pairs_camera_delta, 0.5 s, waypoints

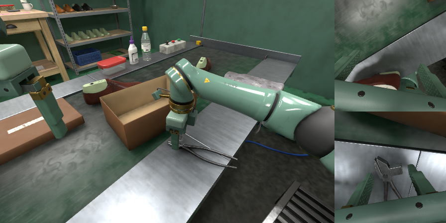R 39 84 518, 0 79 61, 38 -56 73, 66. L -228 29 247, 0 80 61, 100 -3 4, 110. Head -3 37. Camera 1112, 0 -80 -61

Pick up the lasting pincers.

R: position x=+0 y=+13 z=+9 rotation rx=-0.3 ry=-0.4 rz=-0.2 grip=+3 | L: position x=+0 y=+0 z=+0 rotation rx=+0.0 ry=+0.0 rz=+0.1 | head pan=-0.4 tilt=+0.0
